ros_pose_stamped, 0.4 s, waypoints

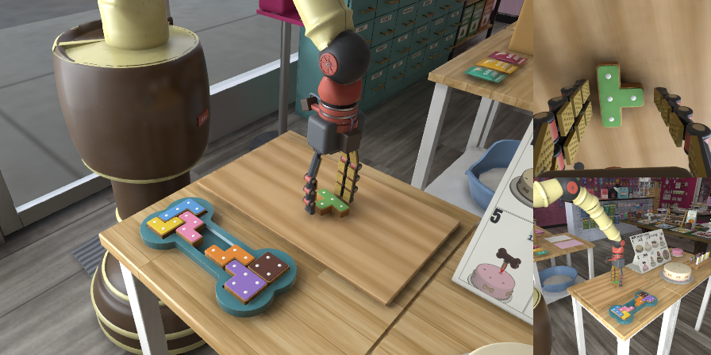R 608 -284 38, 0 0 -100, -60 -80 0, 72. Camera 713 -966 569, -26 77 -58, 94 33 1
pose: {position: {x: 0.6079, y: -0.2845, z: 0.0384}, orientation: {x: 0.949, y: -0.315, z: -0.001, w: 0.000}}
gripper: {position: 0.0721}

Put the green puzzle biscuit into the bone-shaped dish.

pose: {position: {x: 0.6076, y: -0.2849, z: 0.0379}, orientation: {x: 0.949, y: -0.314, z: -0.001, w: 0.000}}
gripper: {position: 0.0451}
